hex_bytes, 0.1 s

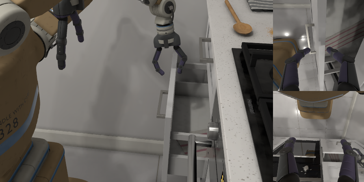R -160 340 708, 0 100 0, 15 0 99, 126, tips 0 -74 146, 0 74 147. L 123 567 1001, 16 98 -8, 97 -17 -14, 47, tips 0 32 146, 0 -31 147. Camera 1245, 0 55 84, 100 0 0

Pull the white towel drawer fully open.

800800800800800800000800800800800800800800800800800800800A14800800800800800800
